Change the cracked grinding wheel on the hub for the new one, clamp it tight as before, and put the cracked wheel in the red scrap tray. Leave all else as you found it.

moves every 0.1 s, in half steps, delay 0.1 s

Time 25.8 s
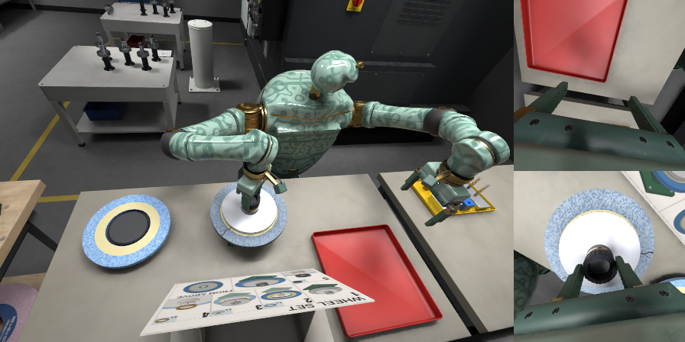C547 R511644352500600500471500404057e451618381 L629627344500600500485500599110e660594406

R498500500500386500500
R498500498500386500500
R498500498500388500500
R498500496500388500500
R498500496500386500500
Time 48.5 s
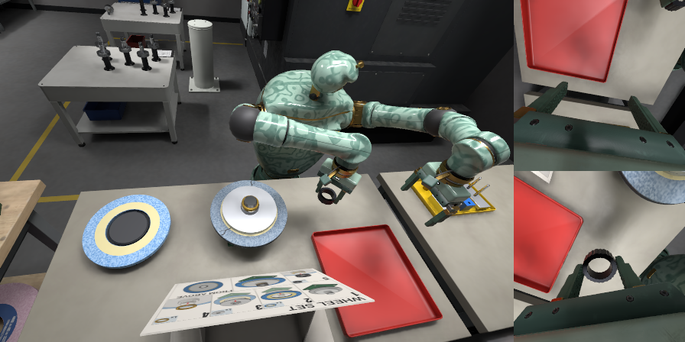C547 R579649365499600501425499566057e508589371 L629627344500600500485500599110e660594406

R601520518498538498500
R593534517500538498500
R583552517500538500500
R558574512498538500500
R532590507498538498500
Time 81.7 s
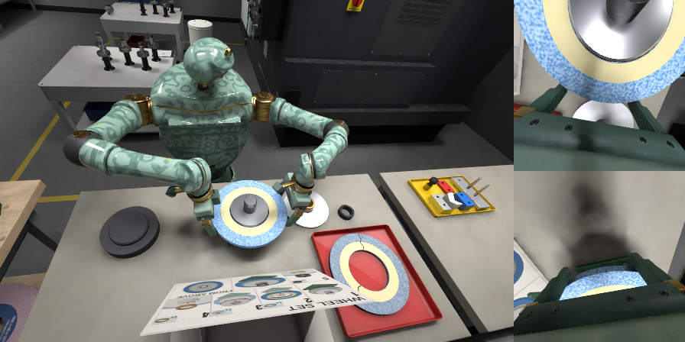C547 R481664347519598504482500598110e400610359 L539664357481598496483501598110e586625420

hold
R508502502 L488504504
R500502502 L496502506
R490496500 L504498506
R480486497 L514490506
R474466497 L518480507
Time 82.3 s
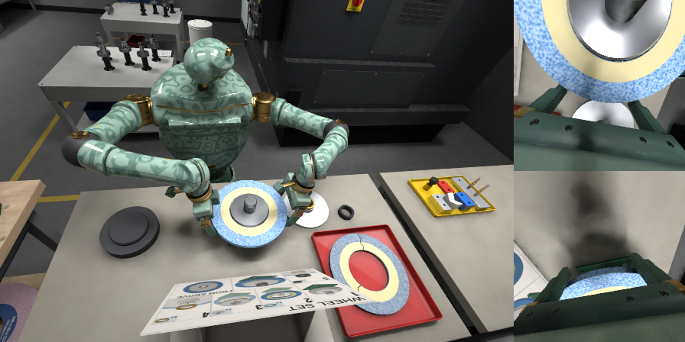C547 R480664346520598503483500599110e397610359 L540664357480598496483500599110e587625422

R468450495 L518474507
R450440492500500502500 L520466507
R430436490500500504500 L524460507502496498500
R412452491500500506500 L530464513504492496500
R400470489500500508500 L535474519504486494500
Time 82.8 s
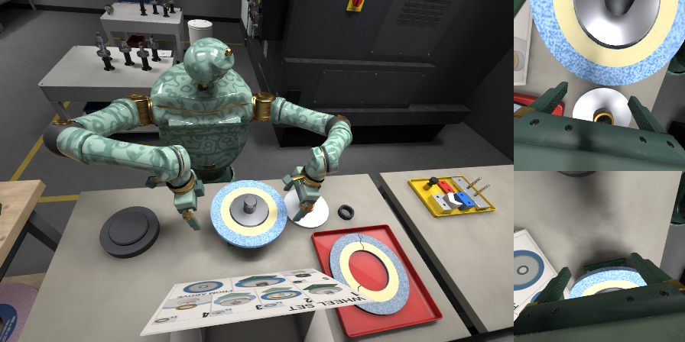C547 R466650344519598503483500599110e384602363 L546655359480598497482499598110e588620424

R396484488500500510500 L537488523504482492500
R394492488500500510500 L533498523504480490474
R392496488498500512500 L529504523504480490500
R390496488498500512500 L527506523504482490500
R392494488500500510500 L529506521504482490500
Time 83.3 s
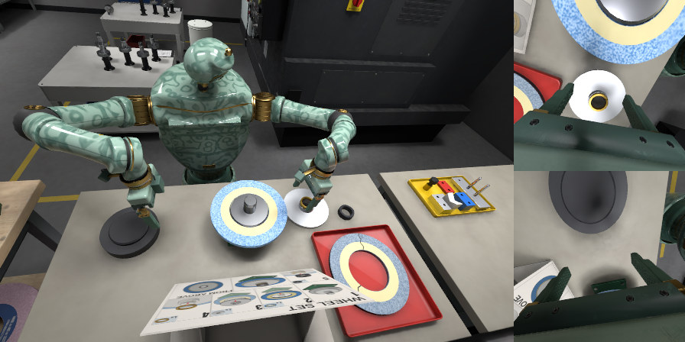C547 R438646340511599501483501599110e365601372 L555654365488599498465498594084e591619431

R392494488500500510500 L529506523504480490500
R392494488500500512500 L527506523504480490500
R394494490500500512500 L527508521502482490500
R406496491500500510500 L525506521502482490500
R422496491498500508500 L521504519502484492500
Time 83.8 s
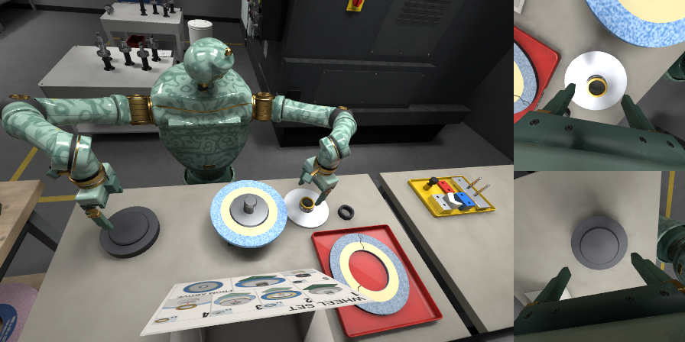C547 R409645337503600500483500599110e351602382 L563656371497600499448499585084e593620436

R454498494498500506500 L512502510
R484500499500500504500
L502500500
hold
L500502502
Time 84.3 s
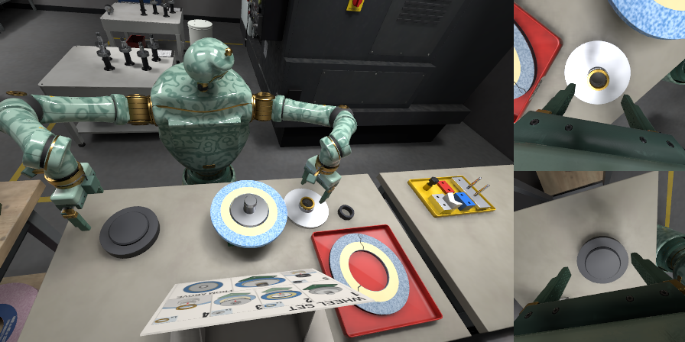C547 R402645336500600500483500599110e349602384 L565657372500600500444500583084e593620437

L500516500
L500536496
L500556494500498498500
L500566496
L500556498
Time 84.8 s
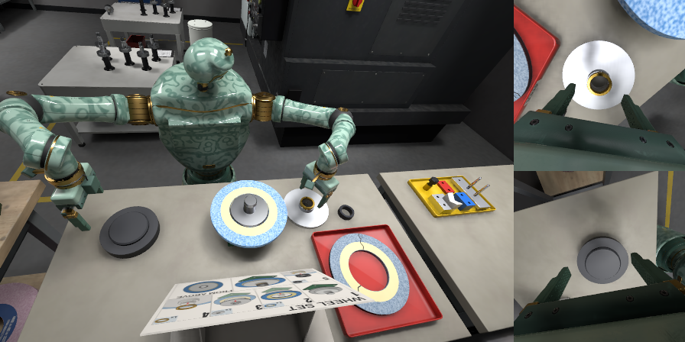C547 R401645336500600500483500599110e349602384 L565666371500600501443500582084e594625437

L502542500
L500532502
L500524502
L500514502
hold
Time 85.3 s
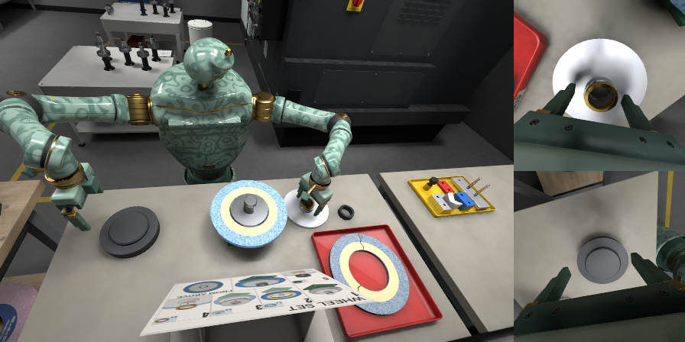C547 R401645336500600500483500599110e349602384 L566677371500600500443500582084e594628438

L500500500
L500500500500500500460
L500500502500500500460
L500498502500500500460
L500498500500500500490
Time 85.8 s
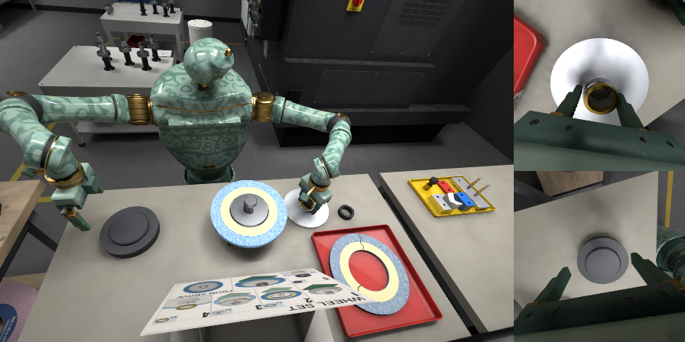C547 R401645336500600500483500599110e349602384 L566677371500600500443500582057e594629438

L500498500500500500490
L500498500500500500490
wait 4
L500470502
L500440500
L498416500
L496400500498498500500e494456494
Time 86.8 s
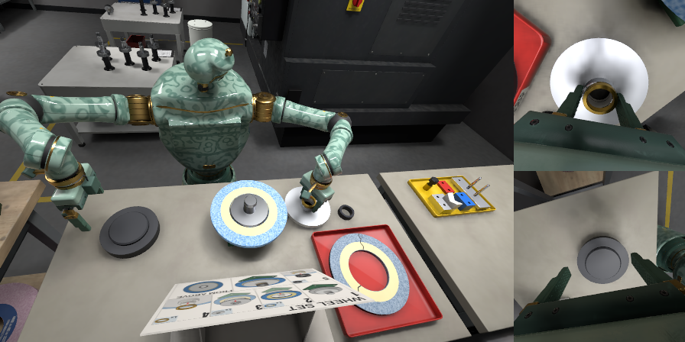C547 R402645336500600500483500599110e349602384 L566670371500600501443499582058e594625437

Re502492502 L494394498e492452492
L488398496e487450484
L470410491e481450473
L449422484e477454463
L429444478500498500500e470466453
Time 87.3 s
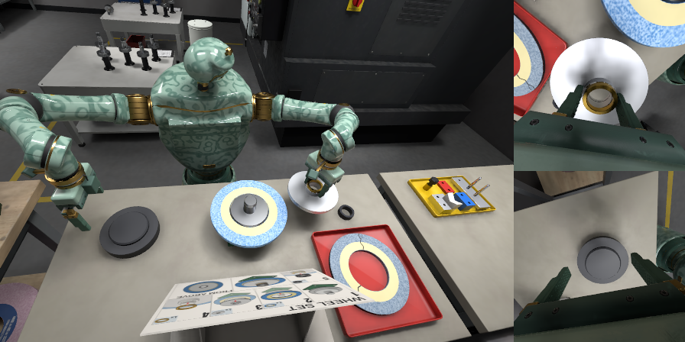C547 R402645336500600500483500599110e349601384 L562645370501600500442500582058e589612431

L417460473
L413470473
L413474475
R498498502 L413474473
L413474473
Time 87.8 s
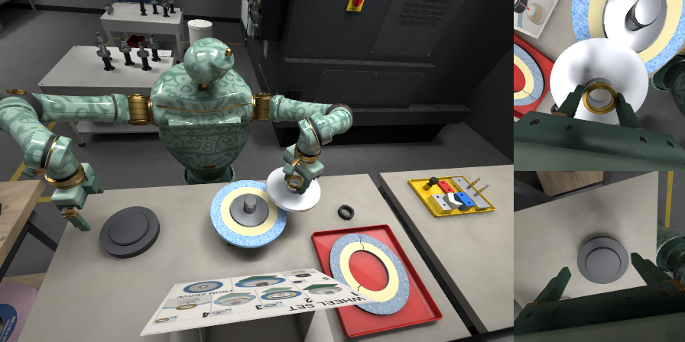C547 R402645336500600500483500599110e349601384 L539637362501600501441500581058e578606415

L411476473500498500500
L411476473
L413478473
L417488475498500502500
L445512484498498502500
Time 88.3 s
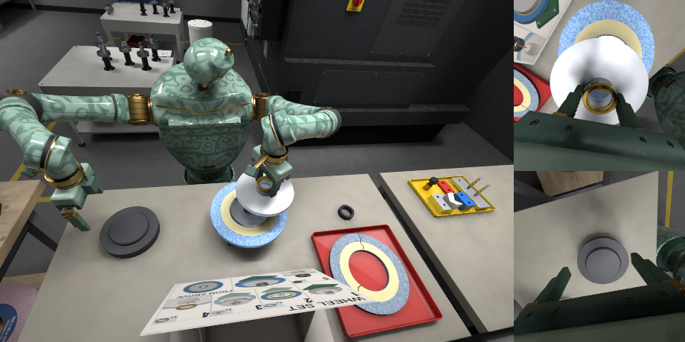C547 R401645336500600500483500599110e349601384 L515632354501600501440500580058e562603401

L476530493
L494522500
L500504502
hold
hold
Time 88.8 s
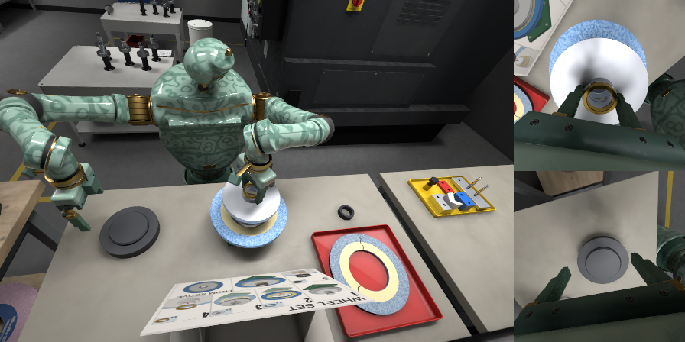C547 R401645336500600500483500599110e349601384 L510638352500600500440500580058e561606399

L500504496
L500516492
L500524496
L500528500
L500534502
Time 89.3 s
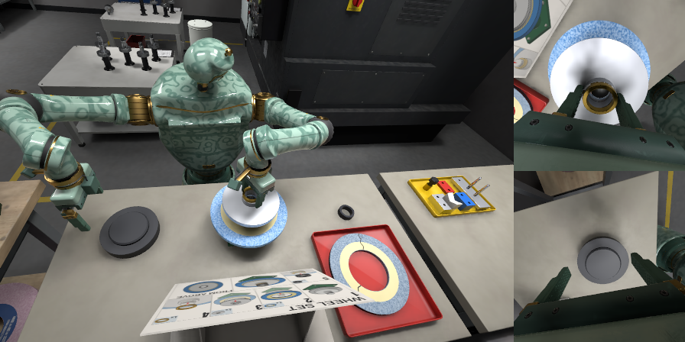C547 R401645336500600500483500599110e349601384 L510642351500600500440500580058e561610398

L502544500
L502538500500500498500
L502528500
L502514500
L502502500
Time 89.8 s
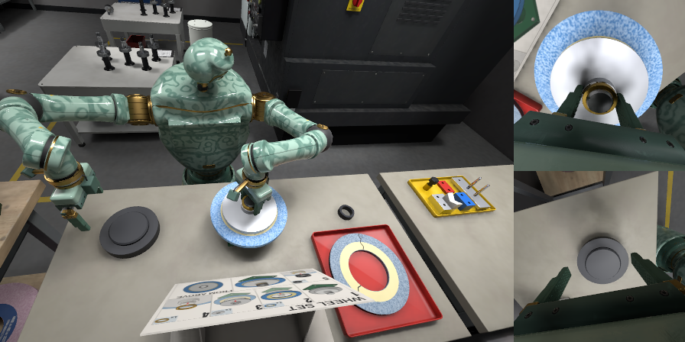C547 R401645336500600500483500599110e349601384 L510653351501600500440501580058e563617397

L502500500
hold
hold
L502504500502500502526
hold
hold
